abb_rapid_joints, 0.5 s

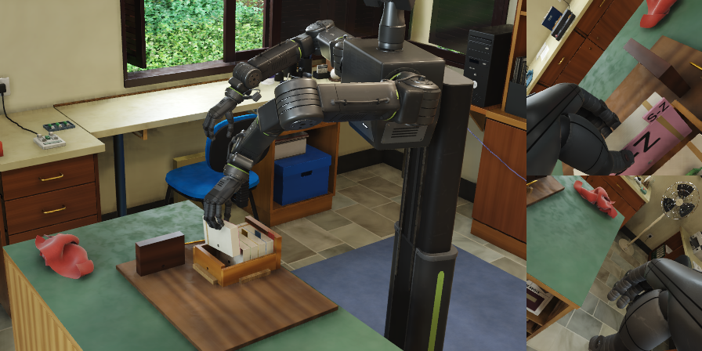R joints 83 99 -103 120 73 -36 13, 409 -402 1084, -1 0 -100, 97 26 -1, 42, tips 13 12 105, 18 66 105, 3 67 105, -10 67 102, -23 68 92. L joints 99 16 -129 103 57 -71 117, 506 79 1028, -9 9 -99, -94 -32 6, 19, tips 13 -23 104, 17 -55 106, 3 -54 105, -11 -53 102, -23 -51 91. Torso joints 895. Base. Camera 823 1683 1835, -24 -89 -38, -97 25 3
T_ROB_R: MoveAbsJ [82.7,98.9,-102.7,120.2,72.6,-36.0,12.7], vmax, fine, tool0;
T_ROB_R: g_MoveTo 41.6;
T_ROB_R: Set_thumb [12.9,12.2,104.6];
T_ROB_R: Set_index [18.0,66.2,105.2];
T_ROB_R: Set_middle [3.0,66.7,105.3];
T_ROB_R: Set_ring [-10.5,66.8,102.4];
T_ROB_R: Set_little [-22.8,68.2,91.9];
T_ROB_L: MoveAbsJ [98.7,15.8,-128.8,103.2,57.2,-71.0,117.1], vmax, fine, tool0;
T_ROB_L: g_MoveTo 19.0;
T_ROB_L: Set_thumb [12.7,-22.9,104.4];
T_ROB_L: Set_index [17.2,-54.5,105.5];
T_ROB_L: Set_middle [3.1,-54.4,104.5];
T_ROB_L: Set_ring [-10.7,-53.4,102.3];
T_ROB_L: Set_little [-23.0,-50.8,91.4];
Set_torso [894.9];
Set_base [0.0,0.0,0.0];

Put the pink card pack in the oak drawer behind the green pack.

T_ROB_R: g_MoveTo 41.8;
T_ROB_R: Set_thumb [13.0,12.0,104.6];
T_ROB_R: Set_middle [2.8,66.8,105.3];
T_ROB_R: Set_ring [-10.4,67.0,102.4];
T_ROB_R: Set_little [-22.8,68.4,91.9];
T_ROB_L: MoveAbsJ [97.0,16.0,-129.1,102.4,55.4,-69.3,117.1], vmax, fine, tool0;
T_ROB_L: g_MoveTo 4.3;
T_ROB_L: Set_thumb [13.6,-40.9,98.7];
T_ROB_L: Set_index [16.9,-43.0,101.8];
T_ROB_L: Set_middle [3.3,-50.8,103.1];
T_ROB_L: Set_ring [-10.5,-50.8,101.5];
T_ROB_L: Set_little [-23.0,-51.5,91.4];
Set_base [0.0,-0.2,0.0];
